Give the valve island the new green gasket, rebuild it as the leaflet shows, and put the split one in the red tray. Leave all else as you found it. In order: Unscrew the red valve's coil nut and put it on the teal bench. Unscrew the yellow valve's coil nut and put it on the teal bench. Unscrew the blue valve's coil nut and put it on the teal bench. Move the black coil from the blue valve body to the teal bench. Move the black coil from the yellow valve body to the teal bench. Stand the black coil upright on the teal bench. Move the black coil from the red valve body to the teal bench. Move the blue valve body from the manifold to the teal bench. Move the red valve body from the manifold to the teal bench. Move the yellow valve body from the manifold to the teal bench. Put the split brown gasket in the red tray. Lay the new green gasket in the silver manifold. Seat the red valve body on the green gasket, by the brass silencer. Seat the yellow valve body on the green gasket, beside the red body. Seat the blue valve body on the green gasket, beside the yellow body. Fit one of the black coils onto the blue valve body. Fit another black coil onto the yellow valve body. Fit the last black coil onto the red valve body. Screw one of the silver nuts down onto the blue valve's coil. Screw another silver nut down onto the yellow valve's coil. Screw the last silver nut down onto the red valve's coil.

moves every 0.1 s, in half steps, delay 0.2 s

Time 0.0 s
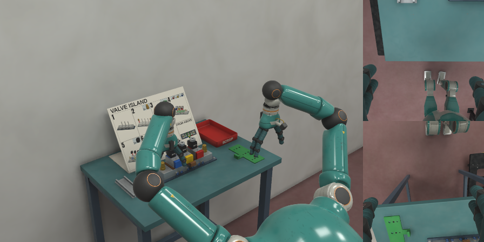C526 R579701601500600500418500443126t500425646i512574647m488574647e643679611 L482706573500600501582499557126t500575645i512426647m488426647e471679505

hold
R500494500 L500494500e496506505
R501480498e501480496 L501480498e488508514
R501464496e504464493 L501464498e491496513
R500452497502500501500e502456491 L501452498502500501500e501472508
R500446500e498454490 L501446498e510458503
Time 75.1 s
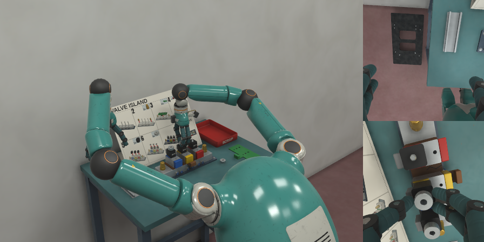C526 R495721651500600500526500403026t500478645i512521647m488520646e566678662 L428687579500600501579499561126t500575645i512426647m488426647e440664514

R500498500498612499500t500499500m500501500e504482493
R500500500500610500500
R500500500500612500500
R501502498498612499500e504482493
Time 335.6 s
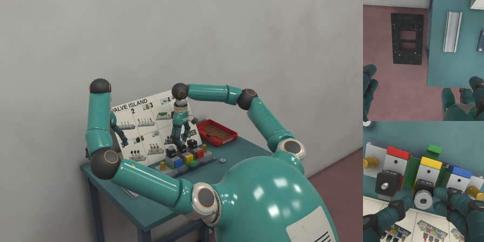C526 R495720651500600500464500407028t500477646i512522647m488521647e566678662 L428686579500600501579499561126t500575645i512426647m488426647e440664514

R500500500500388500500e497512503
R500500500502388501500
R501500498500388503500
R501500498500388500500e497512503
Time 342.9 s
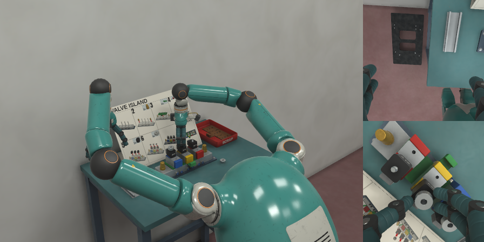C526 R495720651500600500515500401028t500477646i512522646m488522646e566681663 L428687579500600501579499561126t500575645i512426647m488426647e440664514

R500500500502390501500e503496500
R498500499502390501500e503488497
R500500500500396500500
R500500500500434500500
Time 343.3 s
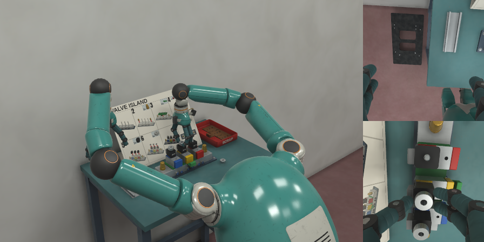C526 R495721651500600500583500444028t500477646i512522646m488522646e566681663 L428687579500600501579499561126t500575645i512426647m488426647e440664514

hold
hold
R500500500500500500500
hold
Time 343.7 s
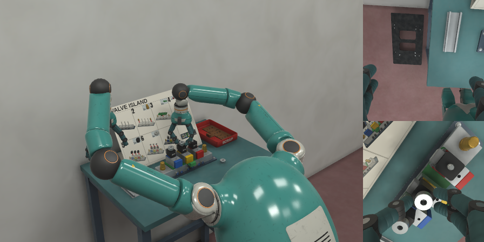C526 R495721651500600500598500480028t500477646i512522646m488522646e565682663 L428687579500600501579499561126t500575645i512426647m488426647e440664514

Rt500504500i500496500m500497500
R500500500500502500500t500505500i500495500m500496500
R500500500500504500500t500505500
R500500500500504500500t500501500i500495500m500496500
R500500500500504500500t500500499m500496500
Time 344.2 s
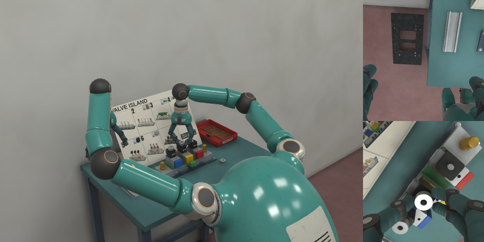C526 R495721651500600500598500479021t500480646i512518646m488519646e565682663 L428687579500600501579499561126t500575645i512426647m488426647e440664514

R501500498500506500500m500496500
R500500500500506500500t500507498i500497499m500498499
R500500500500510500500t500514496i500493497m500495498
R500500500500520500500t500519493i500489495m500491496
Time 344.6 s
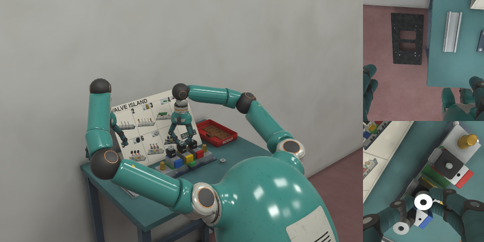C526 R495721651500600500597500476019t500480645i512515647m488516646e565682663 L428687579500600501579499561126t500575645i512426647m488426647e440664514

R500500500500538500500t500517493m500490496e503488497
R501500498500558500500m500489496
R501500498500582500500i500489496
R501500498498600499500
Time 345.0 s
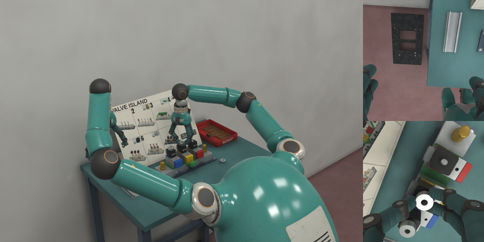C526 R495721651500600500590500456016t500482645i512515646m488516646e565681663 L428687579500600501579499561126t500575645i512426647m488426647e440664514

R501498498498610499500e504484495
R501500498500612500500
R500500497500610500500e505482494
R500498497498610499500
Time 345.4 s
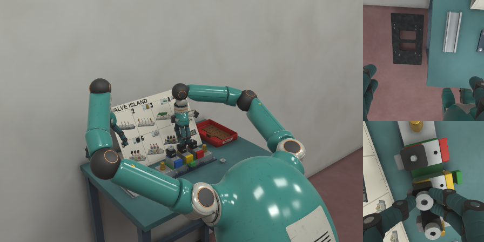C526 R495721651500600500535500406016t500482645i512515646m488516646e566679662 L428687579500600501579499561126t500575645i512426647m488426647e440664514

R498498499498612499500
R498500499500612500500e505482494
R498500499500612500500
R498498499500612500500
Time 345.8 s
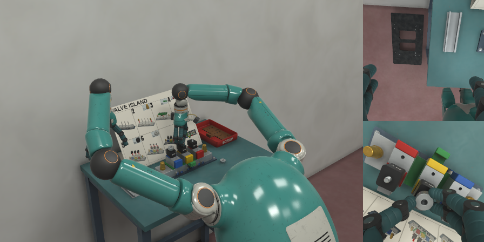C526 R495721651501600500455500411016t500482645i512515646m488516646e567676661 L428687579500600501579499561126t500575645i512426647m488426647e440664514

R498500499500612500500e505480491
R497500497500612500500
R496498499500610500500
R497498500500610500500e503480490
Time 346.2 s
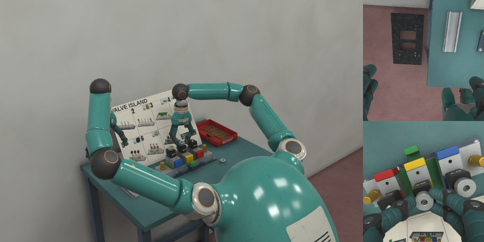C526 R495721651500600500403500474016t500482645i512515646m488516646e568672660 L428687579500600501579499561126t500575645i512426647m488426647e440664514

R497500500500612500500
R497500500500612500500e502478489
R497500500500610500500
R497500500500612500500
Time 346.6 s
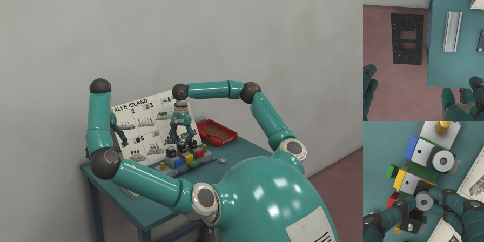C526 R495721651500600500416500554016t500482645i512515646m488516646e568668658 L428686579500600501579499561126t500575645i512426647m488426647e440664514

R497500500500612500500e500478484
R499500502500612500500
R499498502501612498500e500492494
R499498502501612498500
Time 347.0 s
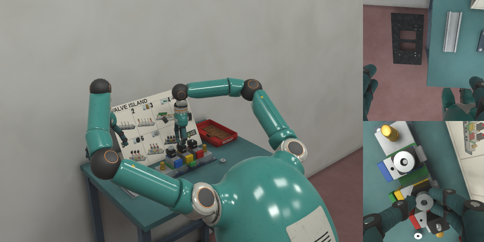C526 R495721651500600500483500599016t500482645i512515646m488516646e569664655 L428687579500600501579499561126t500575645i512426647m488426647e440664514

R500500500500610500500e499502502
R500500500500602500500
R500498500500566500500
hold
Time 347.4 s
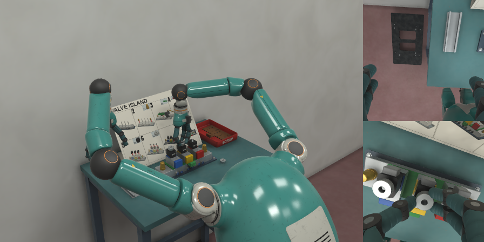C526 R494721651500600500568500573016t500483645i512515646m488516646e569663654 L428687579500600501579499561126t500575645i512426647m488426647e440664514

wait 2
R500500500500500500500
Rt500512496i500491497m500492497
R500498500500494500500t500504499i500497499m500497499
R500498500500484500500t500499500i500501500m500501500
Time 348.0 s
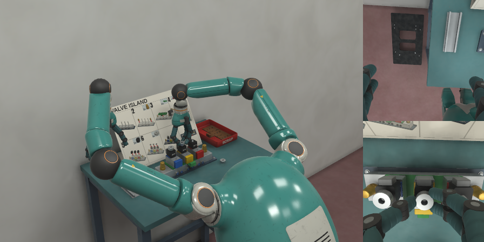C526 R494721651500600500575500566016t500483645i512515646m488516646e569662654 L428687579500600501579499561126t500575645i512426647m488426647e440664514

R500500500500458500500t500498500i500502500m500502500
R500500500500428500500t500497500i500503500m500503500
R500500500500406500500m500503500e499516510
R500500500500396500500t500498500
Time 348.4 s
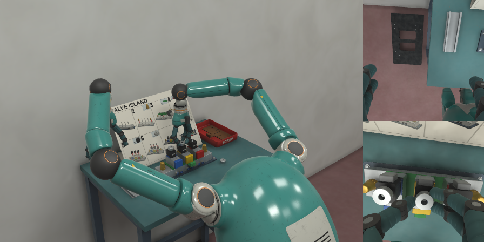C526 R494721651500600500564500577020t500481646i512518647m488518646e569663655 L428687579500600501579499561126t500575645i512426647m488426647e440664514

R500500500500390500500i500502500
R500500500499388502500i500502500m500501500e501518511
R502500501500390500500t500499500i500502500m500501500
R500500500500390500500
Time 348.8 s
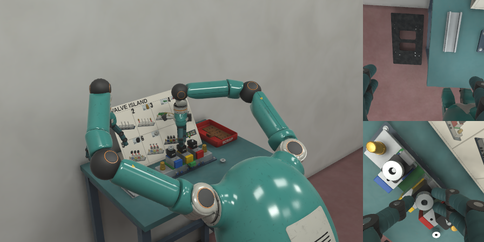C526 R494721651500600500484500599025t500478646i512520647m488520646e568668658 L428687579500600501579499561126t500575645i512426647m488426647e440664514

R500502500500388500500i500501500m500501500e498516509
R500500500500388500500
R500498500500390500500
R500502500500390500500e496518507
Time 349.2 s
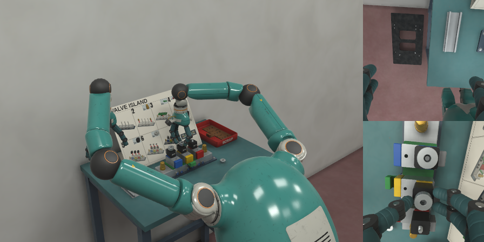C526 R495721651500600500416500554027t500477646i512521647m488521646e568672660 L428686579500600501579499561126t500575645i512426647m488426647e440664514

R500502500499388502500
R500500500500388500500e498516506
R500500500502388501500
R500500500502388501500e496512505
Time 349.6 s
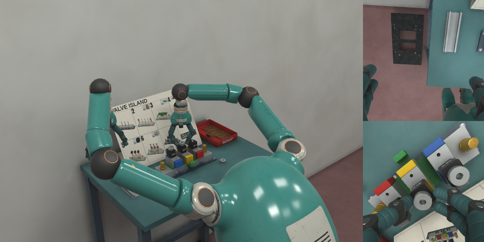C526 R495721651500600499403500474028t500477646i512522647m488522646e567676661 L428687579500600501579499561126t500575645i512426647m488426647e440664514

R500500500500390500500
R500500500500390500500
R500500500500388500500e497512503
R500500500500388500500
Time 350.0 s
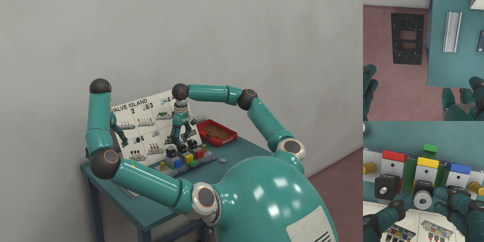C526 R495721651500600500445500416028t500477646i512522647m488522646e566678662 L428686579500600501579499561126t500575645i512426647m488426647e440664514

R500500500500390500500
R500500500500390500500e496510502
R500500500502388501500
R500500500502388501500e501492498
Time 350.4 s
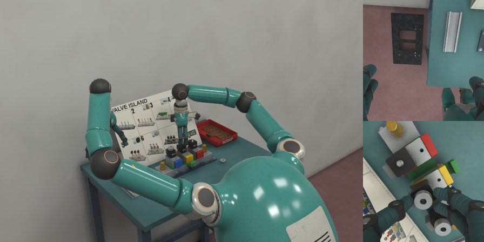C526 R495721651500600500535499406028t500477646i512522647m488522646e565682663 L428687579500600501579499561126t500575645i512426647m488426647e440664514

R500500500500388500500
R500498500500396500500e500502500
R500502500500436500500
R500500500500478500500
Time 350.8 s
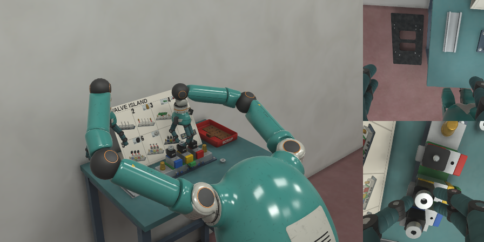C526 R495720651500600500593500462028t500477646i512522647m488522646e565682663 L428687579500600501579499561126t500575645i512426647m488426647e440664514

hold
hold
Rt500505500i500496500m500497500
R500500500500504500500i500495500m500496500
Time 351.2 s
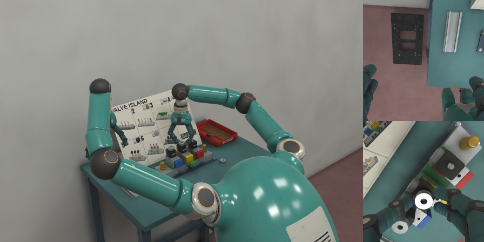C526 R495721651500600500598500480028t500477646i512522647m488522646e565682663 L428687579500600501579499561126t500575645i512426647m488426647e440664514

R500500500500506500500t500505500i500495500m500496500
Rt500501500i500495500m500496500
R500500500500504500500m500496501
R500500500500506500500t500505498i500497499m500499500
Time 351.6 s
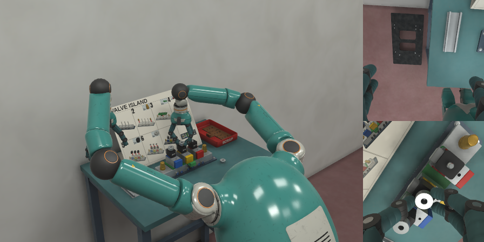C526 R494721651500600500598500478020t500480646i512517647m488518646e565682663 L428687579500600501579499561126t500575645i512426647m488426647e440664514

R500500500500512500500t500512496i500493497m500495498
R500500500500520500500t500517493i500489495m500491495
R500500500500536500500t500517493i500488495m500490496
R500500500500558500500t500517493m500490496
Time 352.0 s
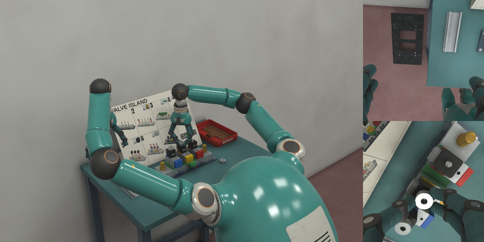C526 R494721651500600500596500471017t500482646i512516647m488516646e565682663 L428687579500600501579499561126t500575645i512426647m488426647e440664514

R501498498500582500500t500512496i500491497m500493498e505486497
R501498498500602500500
R501500498500610500500e504482495
R500500497500610500500t500515494i500490496m500492497
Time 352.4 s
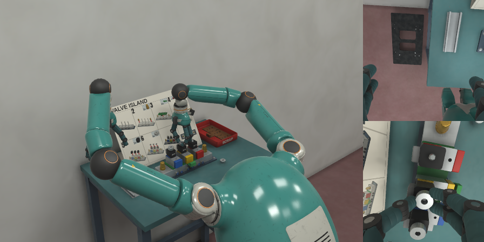C526 R494721651500600500570500429016t500482645i512516646m488516646e565681663 L428687579500600501579499561126t500575645i512426647m488426647e440664514

R500498497500610500500t500516494i500489496m500491497
R500500497498612499500t500517493i500488496m500490497e502484494
R500500497498612499500
R498498496500610500500
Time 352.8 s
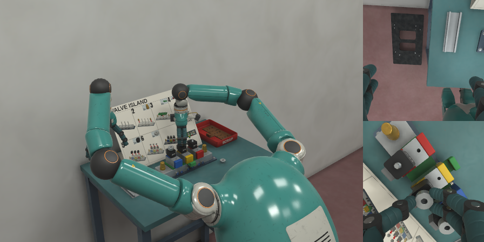C526 R495721651500600500495500400016t500482646i512516646m488515646e566678662 L428687579500600501579499561126t500575645i512426647m488426647e440664514

R498500496500610500500e505484494
R498500496499612502500
R497498497499612502500e507480492
R497500497500610500500
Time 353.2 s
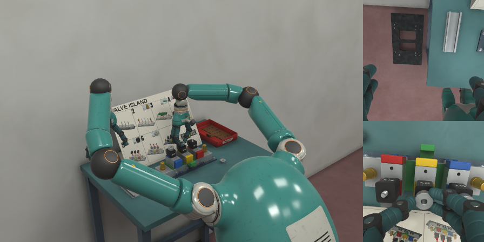C526 R495721651500600500422501437016t500482646i512515646m488515646e567675661 L428687579500600501579499561126t500575645i512426647m488426647e440664514

R495500496500612500500e501480490
R495500496500612500500
R495500496500610500500e502480489
R496500499500610500500
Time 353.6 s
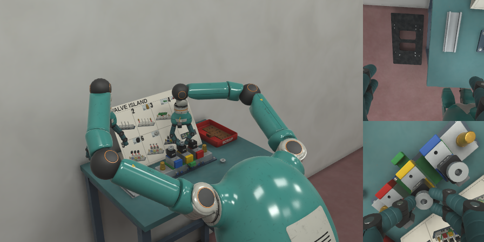C526 R495721651500600500401500516016t500482646i512515646m488515646e568671659 L428686579500600501579499561126t500575645i512426647m488426647e440664514

R496500499499612502500e502480489
R496500499499612502500
R496500499500612500500
R496500499500612500500e499476483
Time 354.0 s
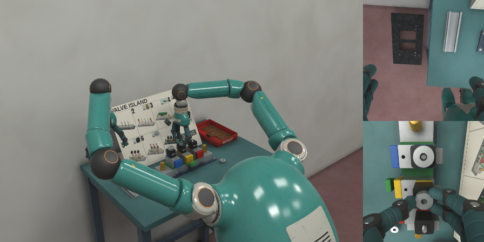C526 R495721651500600500445500583016t500482646i512515646m488515646e569667657 L428687579500600501579499561126t500575645i512426647m488426647e440664514

R496500499500610500500e499484489
R496500499500610500500
R496500499500612500500
R497500500500604500500
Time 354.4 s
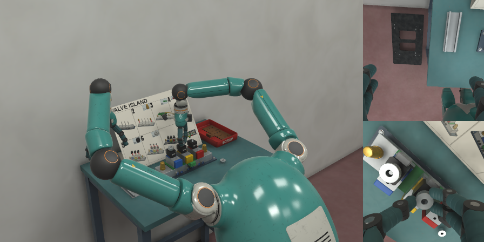C526 R495721651500600500524500597016t500483645i512516647m488516646e569663655 L428686579500600501579499561126t500575645i512426647m488426647e440664514

R497500500500564500500
R498500499500524500500
Rt500514494i500489496m500490496
Rt500516493i500487495m500489495
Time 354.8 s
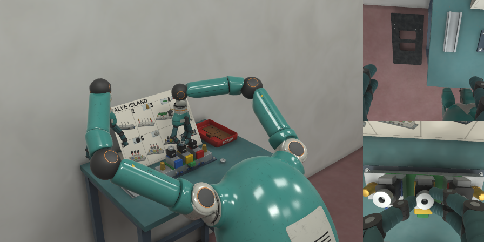C526 R494721651500600500575500566016t500483645i512516647m488516646e569660653 L428687579500600501579499561126t500575645i512426647m488426647e440664514

R498500499500498500500t500510496i500492497m500493497
R498500499500494500500t500503499i500497499m500498499
R498500499500484500500t500499500i500501500m500501500
R500500500500456500500t500498500i500501500m500502500
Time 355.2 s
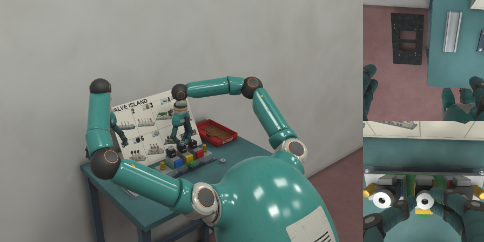C526 R494721651500600500575500566017t500483645i512517647m488516646e569660653 L428687579500600501579499561126t500575645i512426647m488426647e440664514

R499500502500428500500t500496500i500502500m500503500
R499500502500408500500t500496500i500503500m500503500e501516511
R500500500500396503500m500503500
R500500500500390500500
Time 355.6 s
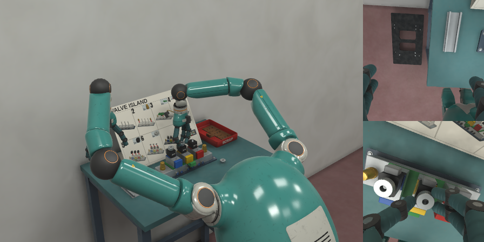C526 R494721651500600500543500590023t500480645i512519647m488520647e568663654 L428687579500600501579499561126t500575645i512426647m488426647e440664514

R502500501500390500500t500499500e497518510
R502500501500390500500
R500500500500388500500
R500500500500388500500e498516509
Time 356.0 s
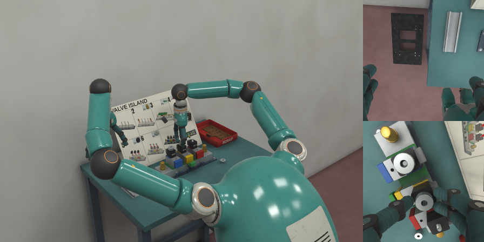C526 R494721651500600500455500589028t500477646i512522647m488522646e568668658 L428687579500600501579499561126t500575645i512426647m488426647e440664514

R500500500499388502500
R500500500500390500500
R502502501500390500500e496516507
R500500500500388500500
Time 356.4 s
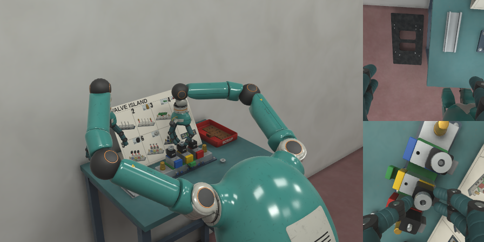C526 R494721651500600500403500526028t500477646i512522647m488522646e567672660 L428687579500600501579499561126t500575645i512426647m488426647e440664514

R500498500500388500500
R500500500500388500500e496514505
R500500500499388502500
R500500500500390503500
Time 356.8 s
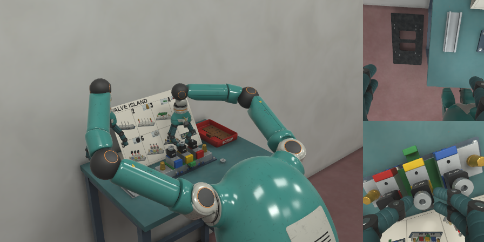C526 R494721651500600500411500455028t500477646i512522647m488522646e567675661 L428687579500600501579499561126t500575645i512426647m488426647e440664514

R499500502502390501500e496514505
R500500500500388500500
R500500500500388500500e497512503
R500502500502388501500
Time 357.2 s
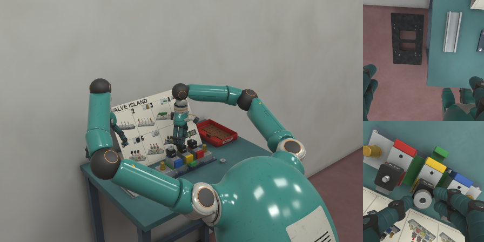C526 R494720651500600500473500404028t500477646i512522647m488522646e566678662 L428686579500600501579499561126t500575645i512426647m488426647e440664514

R500500500502388501500
R500500500500390500500e496510502
R500500500500390500500
R500500500502388501500
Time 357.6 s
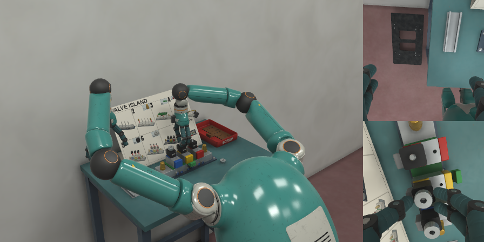C526 R494721651500600500554500416028t500477646i512522647m488522646e565682663 L428687579500600501579499561126t500575645i512426647m488426647e440664514

R500500500502396501500e497512503
R500500500500436500500
R500500500500476500500
hold
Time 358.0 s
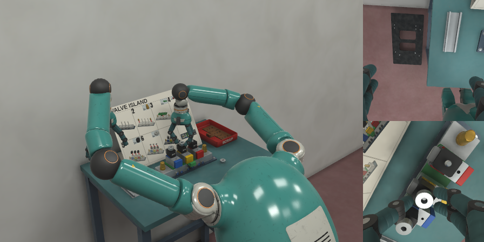C526 R494721651500600500598500479028t500477646i512522647m488522646e564684664 L428686579500600501579499561126t500575645i512426647m488426647e440664514

hold
R502500501500504500500t500504500i500494499m500496500
R502500501500506500500t500505500m500495500
R500500500t500505500i500494500
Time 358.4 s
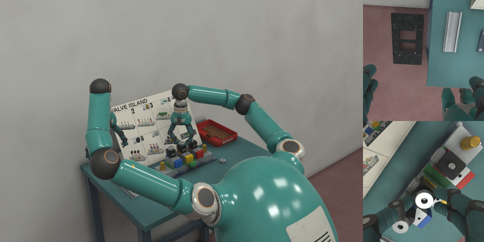C526 R494721651500600500598500480026t500478646i512521647m488521646e564684664 L428687579500600501579499561126t500575645i512426647m488426647e440664514

R500500500500504500500t500501500i500496500m500495500
R500500500500506500500t500503499i500498500m500499500
R500500500500506500500t500508497i500494497m500495498
R500500500500510500500t500513495i500492496m500493497
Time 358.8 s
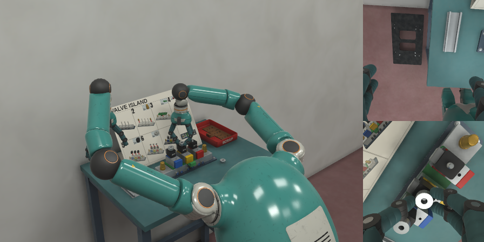C526 R495721651500600500597500477019t500480646i512517647m488517647e565684664 L428687579500600501579499561126t500575645i512426647m488426647e440664514

R500500500500518500500
R500500500500538500500i500491497m500493498
R501498498500558500500e503486497
R501498498500580500500
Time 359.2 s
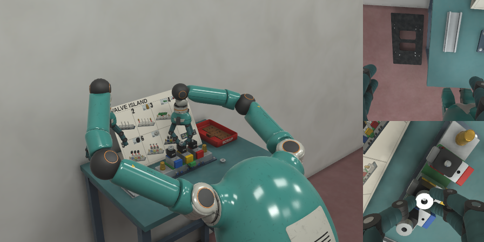C526 R494721651500600500594500466017t500482645i512516646m488516646e565684664 L428687579500600501579499561126t500575645i512426647m488426647e440664514

R500500500498596499500
R498500499498604499500e501488496
R500500497500606500500
R500498497500604500500
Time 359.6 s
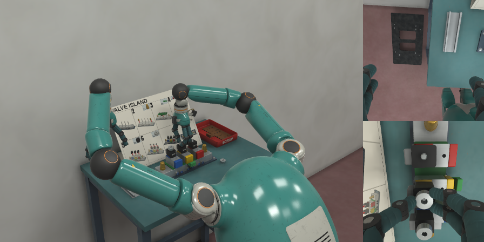C526 R495721651500600500547500412017t500482645i512516646m488516646e565681663 L428687579500600501579499561126t500575645i512426647m488426647e440664514

R500498497498604499500t500513495i500491497m500492497e502482494
R500500497498604499500t500515494i500490496
R500498497500606500500t500516493i500488495m500490496
R498498499500606500500i500488496
